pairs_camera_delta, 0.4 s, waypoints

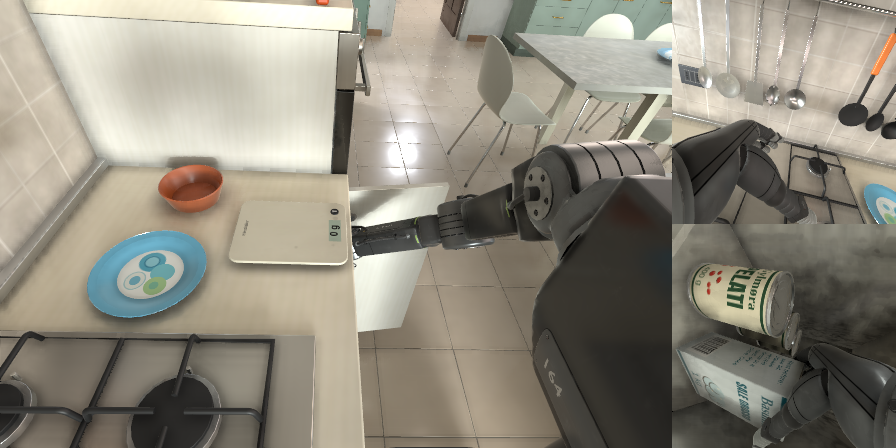R -131 104 971, -60 -2 80, -70 51 -51, 67, tips 12 -7 104, 18 75 105, 3 71 105, -10 72 102, -24 75 92. L -181 183 179, -39 -6 92, 89 -27 36, 81, tips 13 10 103, 18 -89 104, 3 -89 105, -11 -90 102, -24 -88 86. Camera 883, 6 -72 -69

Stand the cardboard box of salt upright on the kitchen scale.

R: position x=+0 y=-3 z=-3 grip=-18 thumb thumb_x=+1 thumb_y=+18 thumb_z=+2 index index_x=+0 index_y=-11 index_z=+0 middle middle_x=+0 middle_y=-8 middle_z=+0 ring ring_x=+0 ring_y=-8 ring_z=+0 little little_x=+0 little_y=-8 little_z=+0 | L: position x=+0 y=+0 z=+0 rotation rx=+0.0 ry=+0.0 rz=+0.0
